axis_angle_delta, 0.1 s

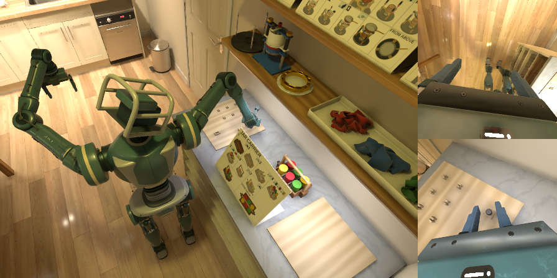R 192 -714 75, 51 -49 -71, -69 -72 0, 34. L 530 262 418, 0 0 -100, 0 -100 0, 110. Base. Camera -657 35 1274, 55 -28 -79, -44 -90 1

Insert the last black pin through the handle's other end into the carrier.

right position: 0.1 -0.1 -1.2
base: 0.0 0.0 0.0
